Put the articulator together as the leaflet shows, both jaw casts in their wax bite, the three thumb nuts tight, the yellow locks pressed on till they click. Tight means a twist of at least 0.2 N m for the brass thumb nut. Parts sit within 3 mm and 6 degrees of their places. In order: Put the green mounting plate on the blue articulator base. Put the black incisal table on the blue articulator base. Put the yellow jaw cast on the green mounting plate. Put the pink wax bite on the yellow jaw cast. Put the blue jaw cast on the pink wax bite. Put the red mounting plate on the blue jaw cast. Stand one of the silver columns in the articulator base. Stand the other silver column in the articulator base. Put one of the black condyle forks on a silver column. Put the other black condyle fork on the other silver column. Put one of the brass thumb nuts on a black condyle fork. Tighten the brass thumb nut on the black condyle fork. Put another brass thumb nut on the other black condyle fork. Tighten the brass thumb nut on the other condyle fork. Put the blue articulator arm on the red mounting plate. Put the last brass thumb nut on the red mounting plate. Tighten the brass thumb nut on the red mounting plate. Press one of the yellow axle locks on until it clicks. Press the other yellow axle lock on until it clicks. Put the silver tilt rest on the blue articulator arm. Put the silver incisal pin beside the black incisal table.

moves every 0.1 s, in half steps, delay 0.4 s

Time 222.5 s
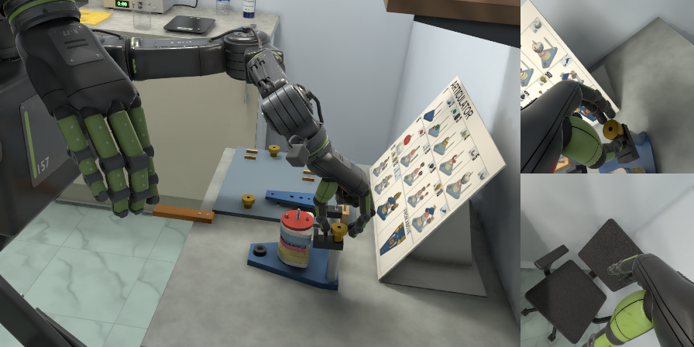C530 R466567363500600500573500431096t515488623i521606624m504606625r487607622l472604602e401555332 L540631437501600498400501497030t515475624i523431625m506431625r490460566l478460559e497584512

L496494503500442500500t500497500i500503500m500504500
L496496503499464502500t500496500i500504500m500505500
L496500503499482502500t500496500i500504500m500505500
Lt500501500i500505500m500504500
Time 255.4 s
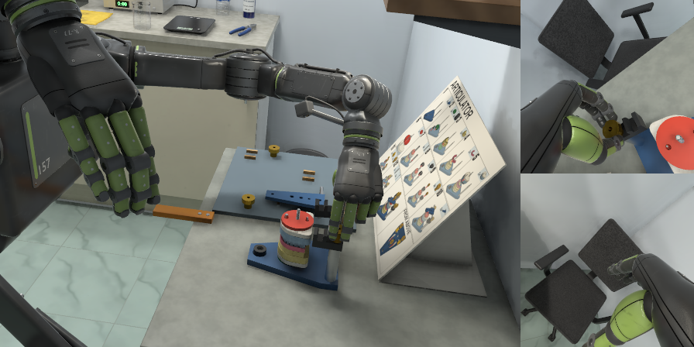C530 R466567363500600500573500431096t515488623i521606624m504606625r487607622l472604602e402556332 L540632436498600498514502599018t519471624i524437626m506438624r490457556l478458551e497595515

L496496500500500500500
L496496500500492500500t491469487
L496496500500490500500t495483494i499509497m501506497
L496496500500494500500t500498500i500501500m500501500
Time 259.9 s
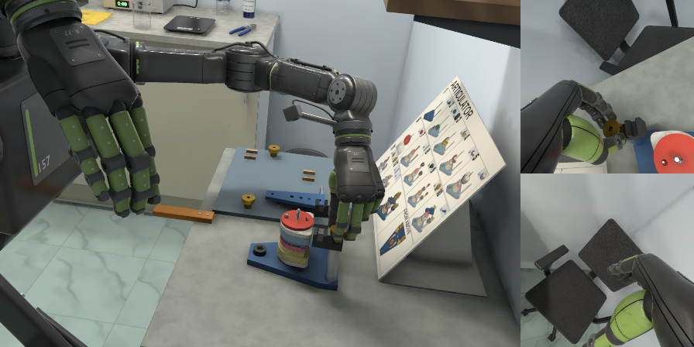C530 R466567363500600500573500431096t515488623i521606624m504606625r487607622l472604602e401555332 L540632436498600499491501600018t523470624i523436626m505439625r490457556l478458551e497593521

L495496502502486501500
L495496502502464501500t494472489i498517494m500510495e500482520
L495496502500468500500t495487496i499508498m501505498
L497496501500486500500t502500500i500499500m500501500
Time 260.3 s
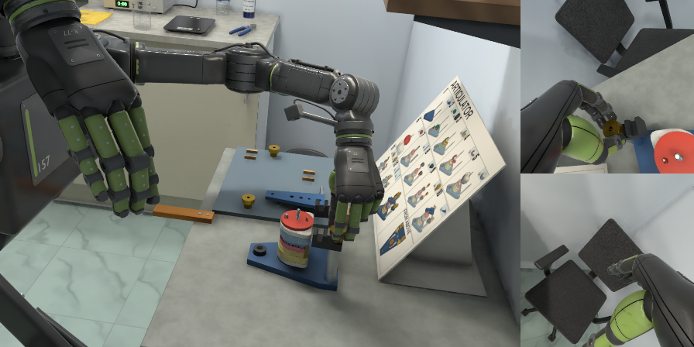C530 R466567363500600500573500431096t515488623i521606624m504606625r487607622l472604602e401555332 L540632436498600499493501600018t522470624i523436626m505439625r490457556l478458551e497593520

L497496501500496500500t503502500i499497500m500499500
Lt503504500i499496500m500497500
Lt499504500i500495500m500494500r500501502l500501501
L496498503500498500500t496503500i501497500m501494500r500502506l501502505
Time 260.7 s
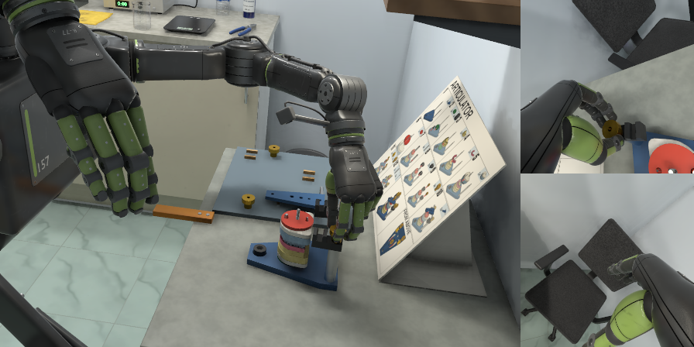C530 R466567363500600500573500431096t515488623i521606624m504606625r487607622l472604602e401555332 L540631436498600499474500597020t519471624i524436626m505437625r490457556l478458551e497591523

L498498504502472501500t495501500m501497500r500501504l500501504
L501498503502440501500t496500500r500503504l500501503
L499498502500444500500t497500500i500501500r500502504l500500502
L498498504499474497500
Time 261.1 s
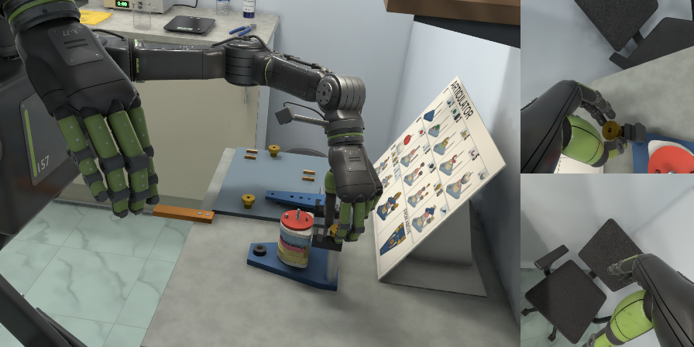C530 R466567363500600500573500431096t515488623i521606624m504606625r487607622l472604602e401555332 L539631436498600499473500596029t521476625i523431626m505433625r490458557l478459552e496591524

L498498504500494500500l501500502
L499498502r500500502
L499498502500500500500t499498500i500503500m500501500r500499502l501501503
Lt500495500i500507500m500505500
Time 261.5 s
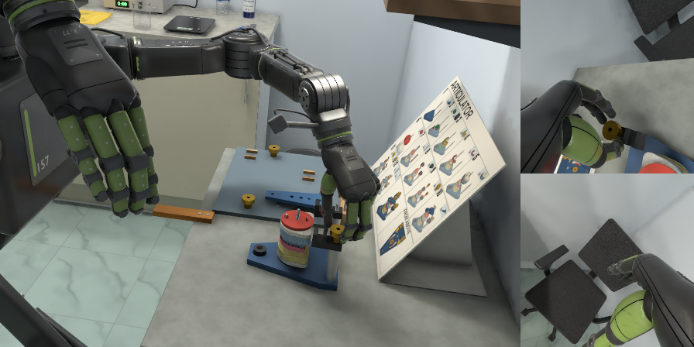C530 R466567363500600500573500431096t515488623i521606624m504606625r487607622l472604602e401555332 L539631436498600499443500582031t516476625i524431626m506431625r490461563l478460556e496587526

L499498502t500495500
Lt500495500i500507500m500505500
Lt500500499i500501499m500505500
Lt500497499i499504498m500501499
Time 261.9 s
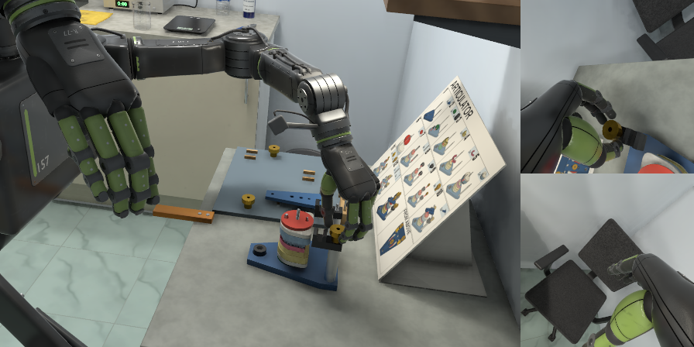C530 R466567363500600500573500431096t515488623i521606624m504606625r487607622l472604602e401555332 L540631436498600499442500582028t515475625i524433626m506431625r490460566l479461559e496587526

Lt501482495i498511497m500506497r500500498l500499498
Lt503470490i497516495m500512494r500500497l500500497
Lt503472490i498515495m500511495r500500497l501500497
L498498504500510500500r500500497l501500497
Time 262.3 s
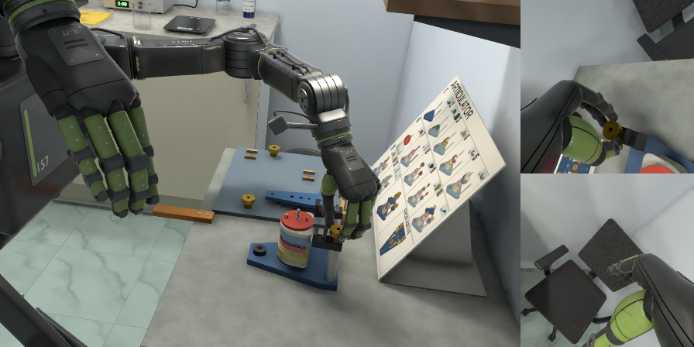C530 R466567363500600500573500431096t515488623i521606624m504606625r487607622l472604602e401555332 L540631436498600499442500582023t515474625i524436626m506436626r490460566l479461560e496587526

L499498502500524500500t503474491r500500497
L497498501500534500500i497516495r500500497l500500498
Re501500503 L497496501500536500500t502471489i496517494m499512495r500500497l500500498e502508490
L496496500500536500500t501467486i496519492m499513494l500500498
L496496500500538500500t500465485i496522492m500514494r500499497l500499498
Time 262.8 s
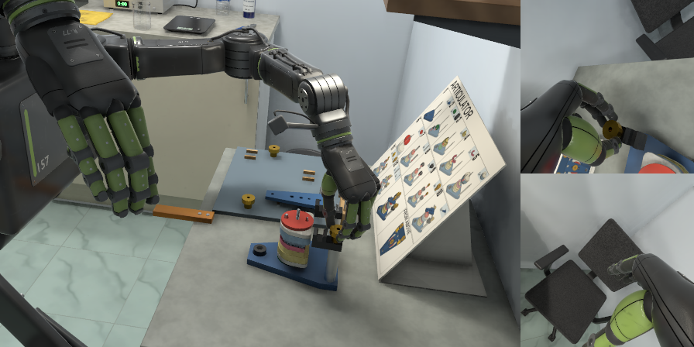C530 R466567363500600500573500431096t515488623i521606624m504606625r487607622l472604602e401555332 L540631436498600499445499583019t515471624i525437626m506437625r490460563l479461556e496587526

L496496500500538500500t498465485m500513494
L493496501498536499500i498522491l500499499
L491496500498528499500t494466485m500511495r499499499l500499499
Lt493469486i498521492m501510495
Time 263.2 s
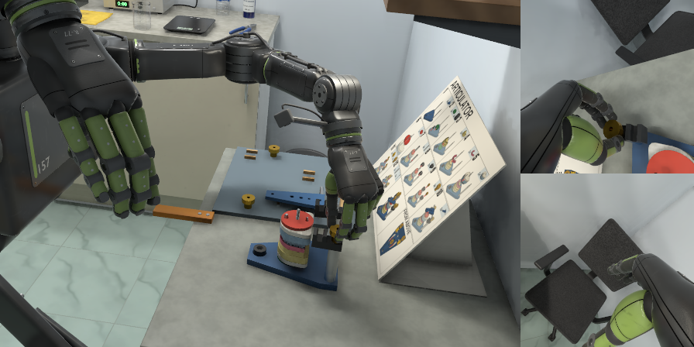C530 R466567363500600500573500431096t515488623i521606624m504606625r487607622l472604602e401555332 L540631436498600500468499595019t519471624i523436626m505439624r491460559l479461553e496590524

L494496499t491471488i496519493r499499499l500499499
Li496518493m502509496r500498499
Lt490473489
L496496500502490501500t489473489i497517494m501509496
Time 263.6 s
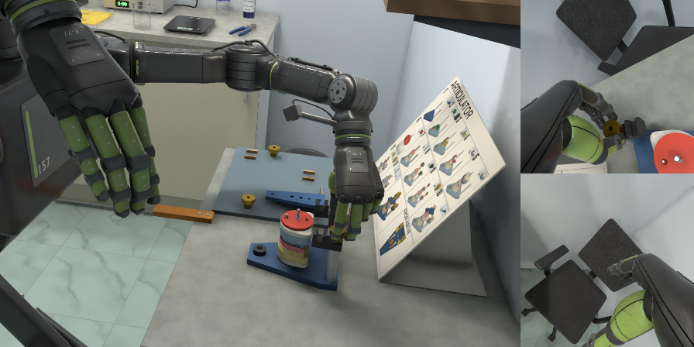C530 R466567363500600500573500431096t515488623i521606624m504606625r487607622l472604602e401555332 L540631436498600500492500600017t522470624i525437626m504440624r490459557l479459552e497592520

L496498500502472501500t492475490i496516494m500508496
Re504500502 L495498502500472500500t495487497i498507498m500504499e497486516
L497496501500486500500t502500500i500499500m500501500
L497498501t503502500i501497500m500499500
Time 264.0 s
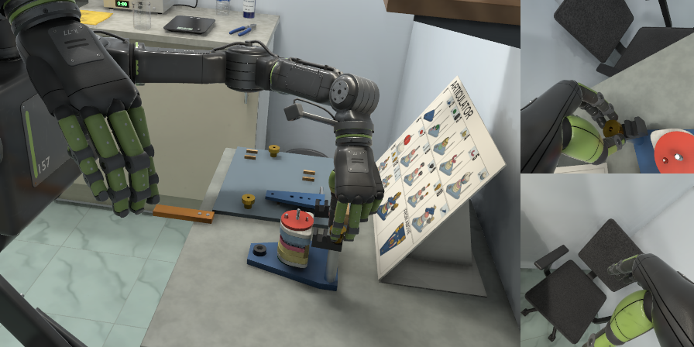C530 R466567363500600500573500431096t515488623i521606624m504606625r487607622l472604602e401555332 L540631436498600500491500600018t522470624i525437626m505439624r490457556l478458551e497592520

L497498501500498500500t503503500i500496500m500497500
Lt499504500i500493500m501493500r500502502l500501502
Lt496504500i499495500m501493500r500503504l500501503
L498498504500478500500t495502499i499498499m501497500r500502506l501503504
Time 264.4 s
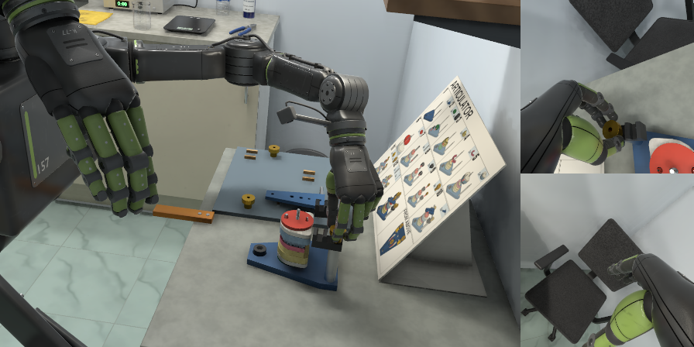C530 R466567363500600500573500431096t515488623i521606624m504606625r487607622l472604602e401555332 L540631436498600500476499597021t520473625i525436626m505437625r490457556l478458551e497590522

L500498504502442501500t496500499l501501505
L500496504501436498500t497499500
L497496501499464497500r500500502l500500503
Lr500500502
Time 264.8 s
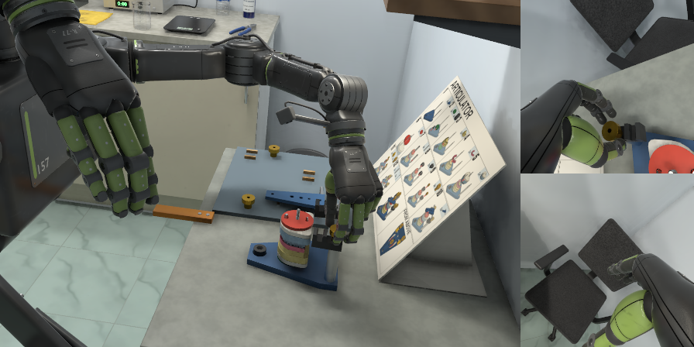C530 R466567363500600500573500431096t515488623i521606624m504606625r487607622l472604602e401555332 L539631436498600500473499596032t519477625i525430626m506430625r490460559l478459553e497590522

Lr500500502l500500502
Lr500500502
Lt500491500i500508500m500509500r500500502
L499498502t500494499i499502500m500502500r500500501
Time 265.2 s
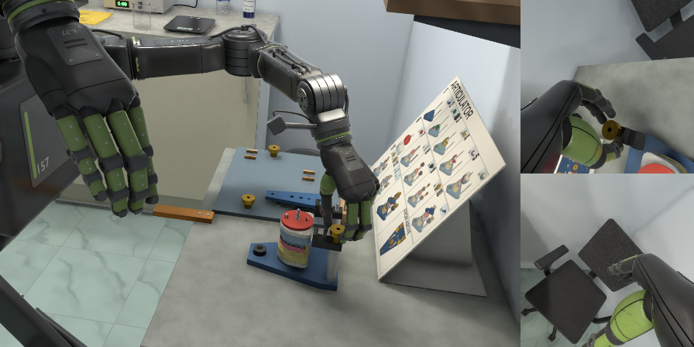C530 R466567363500600500573500431096t515488623i521606624m504606625r487607622l472604602e401555332 L539631436498600500443499582031t515476624i524430625m506431625r490460563l478461558e496586525

L501498503t501482495i499507498m500507497r500500498l501500498
Lt503471488i498511496m500511494r500500497
L499498502t504466485i498514495m499514493r500500497l501500497
Lt504468486r500500497
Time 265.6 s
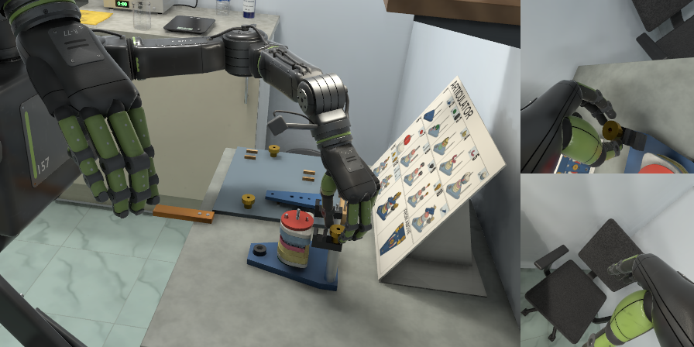C530 R466567363500600500573500431096t515488623i521606624m504606625r487607622l472604602e401555332 L539631436498600500443499582024t515473625i524434625m506435625r490460566l478460559e496586525

L500496500500504500500t504468486i498516495m499515494r500500497l500500498
L501496498500518500500r500500497l500500498
L501496498500532500500r500500497l500500498
L500498500497536501500
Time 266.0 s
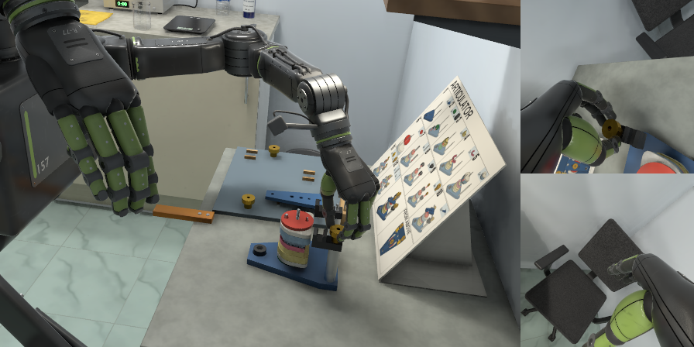C530 R466567363500600500573500431096t515488623i521606624m504606625r487607622l472604602e401555332 L539632436498600500443499582020t515470624i524435624m506436624r490460563l479460557e496586525

L498498499497536501500t501467486m501512495r500499498l500499498
L496496498500538500500
L495496497500538500500t497467485r500499498l500499498e504506478
L493498497500538500500
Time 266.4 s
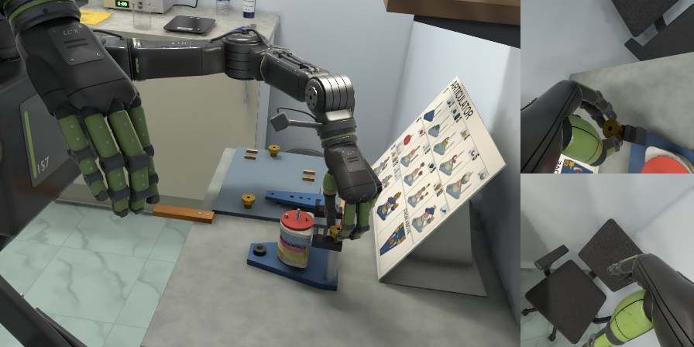C530 R466567363500600500573500431096t515488623i521606624m504606625r487607622l472604602e401555332 L540631436498600501457498590019t518470624i524435625m505438624r490460559l479460554e496588525

L493496497498532499500
L493496497498518499500t493468485r499498499l500499499
L493496497500508500500
Lt490468486m500510496
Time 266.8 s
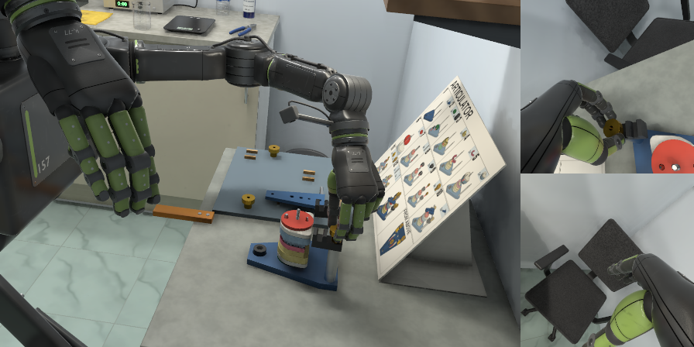C530 R466567363500600500573500431096t515488623i521606624m504606625r487607622l472604602e401555332 L540631436498600501482498598018t522470624i524435625m506438624r490459557l478459552e497590522

hold
L492496498500494500500
L495496497500472500500t489468485
L495498497500462500500t496481493i499510497m501507497
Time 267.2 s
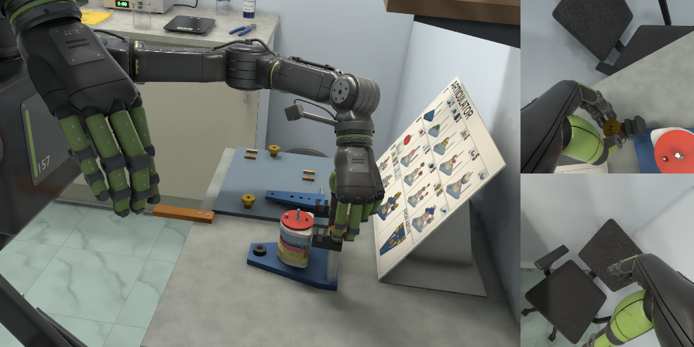C530 R466567363500600500573500431096t515488623i521606624m504606625r487607622l472604602e401555332 L540632436498600501493499600017t523469623i524435625m505439624r490457556l478458551e497591519

L496496498500478500500t500496499i500501499m500502499
Lt503501500i500498500m500500499
L496498498t503503500i499496500m500497500
L496498500500500500500t500507499i500492500m500493500r500501501l500501501
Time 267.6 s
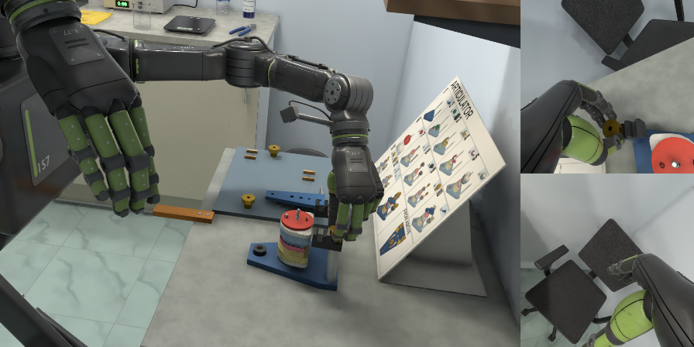C530 R466567363500600500573500431096t515488623i521606624m504606625r487607622l472604602e401555332 L540631436498600501479498598018t520470624i524435625m505438624r490457556l478458551e497591521

Lt496507500i500494501m501491501r500501502
Lt494505500i500498500m501494501r500502506l501502505
Lt495501501r500501504l501501503
L499498502l501501505
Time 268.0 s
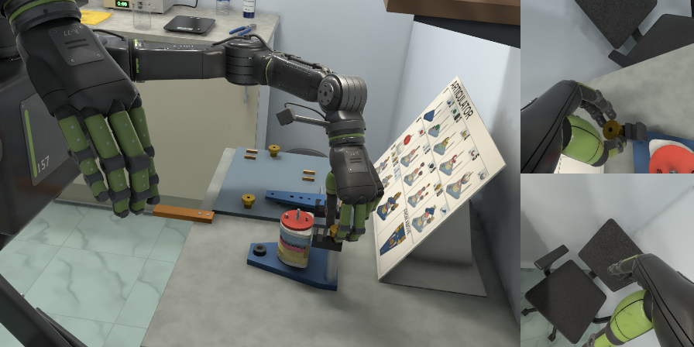C530 R466567363500600500573500431096t515488623i521606624m504606625r487607622l472604602e401555332 L540631436498600501473498596025t522474624i524432625m505435624r490457556l478458551e497590522

Li500499500r500502503l500501504
Lt499500500i500499501r500502503l500501504
Lr500501503
hold
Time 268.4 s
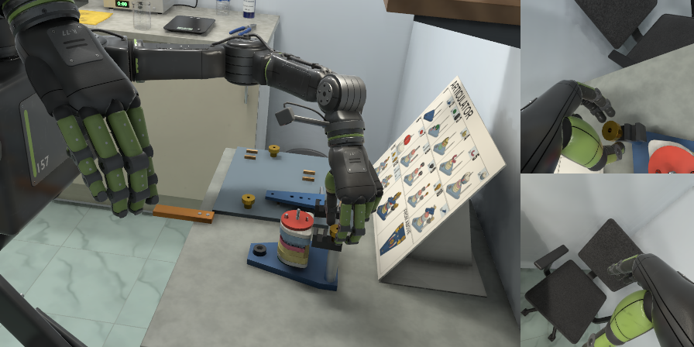C530 R466567363500600500573500431096t515488623i521606624m504606625r487607622l472604602e401555332 L540631436498600501473498596036t516479624i524429625m506428625r490459561l478460555e497590522

Lr500499501
L498496504r500499501
L498492504r500499501
L499486502
L497478501e498482499
L497476501e498480499
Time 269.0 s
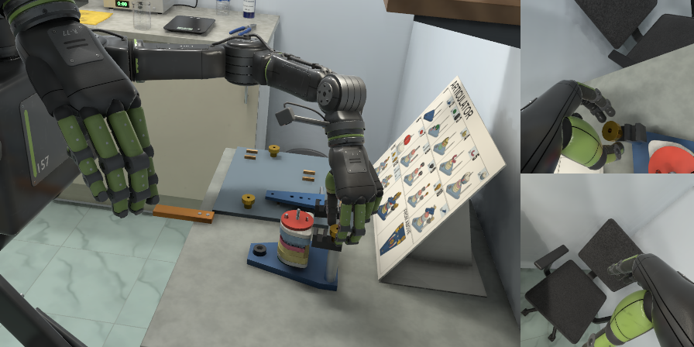C530 R466567363500600500573500431096t515488623i521606624m504606625r487607622l472604602e401555332 L540631436498600501473498596036t515479625i524428626m506428625r490461565l478461559e497590522

L498478504e498490499
L498484504
hold
hold
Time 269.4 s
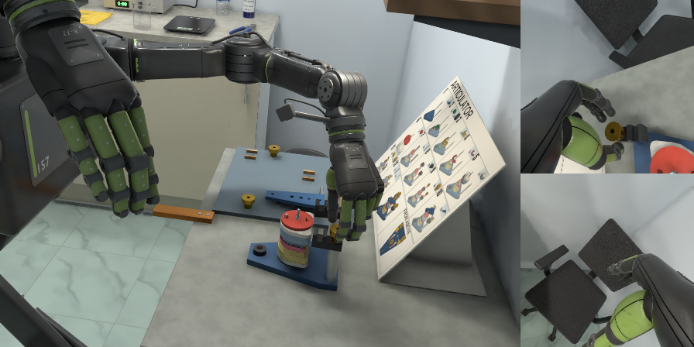C530 R466567363500600500573500431096t515488623i521606624m504606625r487607622l472604602e401555332 L540629436498600501473498596036t515479625i524428626m506428625r490460566l478461559e497588522

L497498501
hold
L495492506m500499500
L490478517500496500500
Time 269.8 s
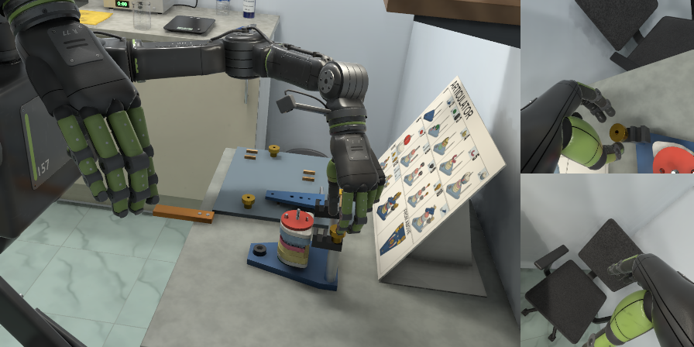C530 R466567363500600500573500431096t515488623i521606624m504606625r487607622l472604602e402556333 L540626436498600501473498596036t515479625i524428626m506428625r490460566l478461559e496586522

L478474534500492500500
L460486561498486499500
L446504581498482499500
L441514587500480500500
L442518585500480500500
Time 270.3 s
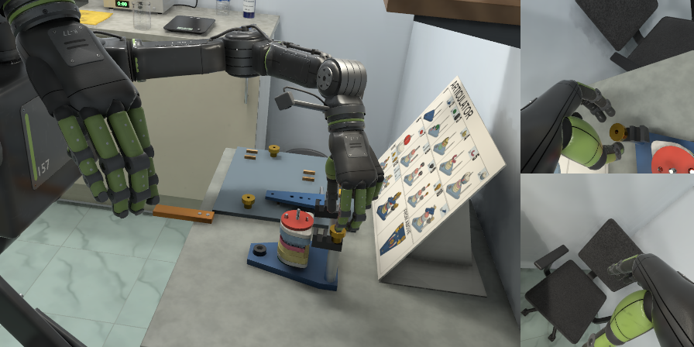C530 R466567363500600500573500431096t515488623i521606624m504606625r487607622l472604602e402556333 L539624437498600501472498596037t515479625i524428626m506427625r490460566l478461559e496585524

L443518584500480500500
L443520584500480500500e441502587
L443522584500480500500
L441522583500480500500
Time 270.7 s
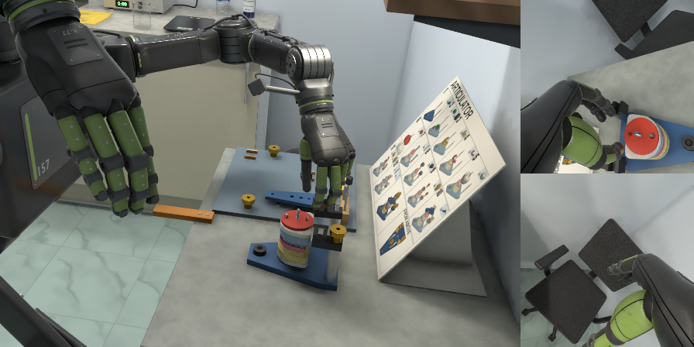C530 R466567363500600500573500431096t515488623i521606624m504606625r487607622l472604602e402556333 L528624453499600501460499592037t515479625i524428626m506427625r490460566l478461559e490585543

L442530581500480500500
L449542575500482500500
L456558565499484502500
L466566548501488503500
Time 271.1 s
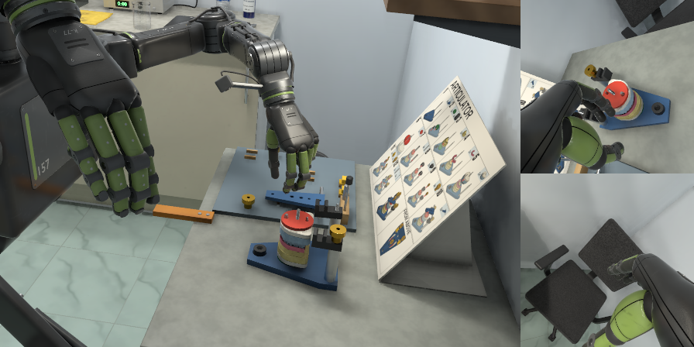C530 R466567363500600500573500431096t515488623i521606624m504606625r487607622l472604602e402556333 L516629471500600500446500584037t515479625i524428626m506427625r490460566l478461559e477586563

L481558526502494501500
L493542510
L497520501
hold
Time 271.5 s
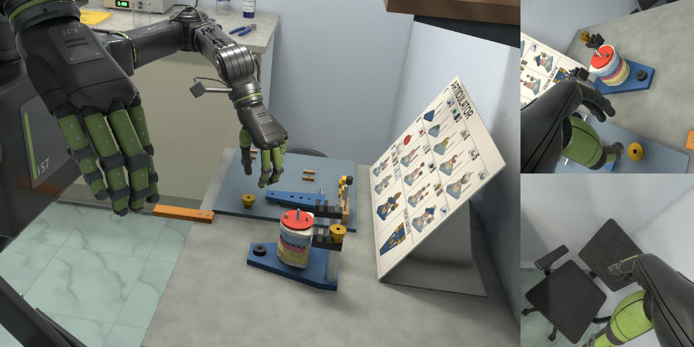C530 R466567363500600500573500431096t515488623i521606624m504606625r487607622l472604602e402556333 L504638488500600499435501576037t515479625i524428626m506427625r490460566l478461559e460591577

hold
hold
L499498502
hold
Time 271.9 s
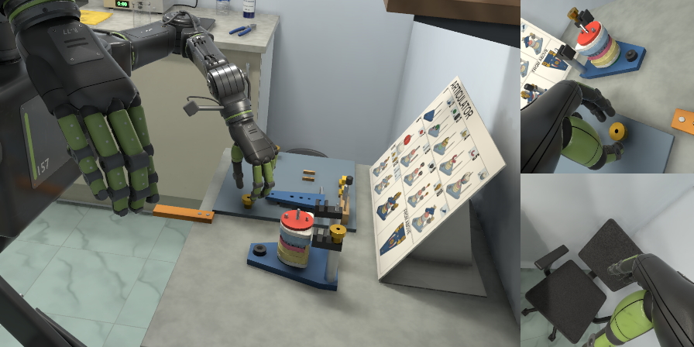C530 R466567363500600500573500431096t515488623i521606624m504606625r487607622l472604602e402556333 L501648491500600499433500574037t515479625i524428626m506427625r490460566l478461559e456594579

L500508500
L500520500
L500522500
L497518501
L498510499
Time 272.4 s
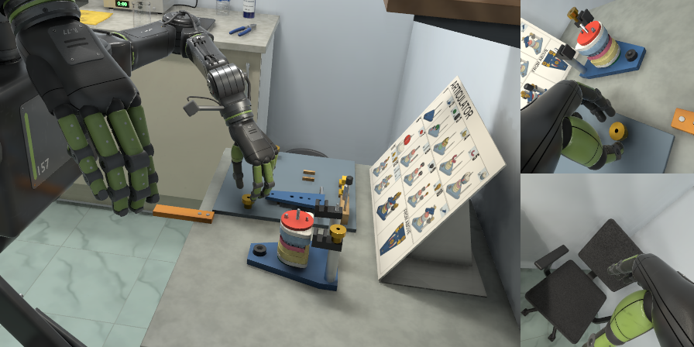C530 R466567363500600500573500431096t515488623i521606624m504606625r487607622l472604602e402556333 L502648491500600499433500574037t515479625i524428626m506427625r490460566l478461559e456594579

hold
hold
L499498502t500496500i500505500m500503500
Lt500488500i500512500m500511500
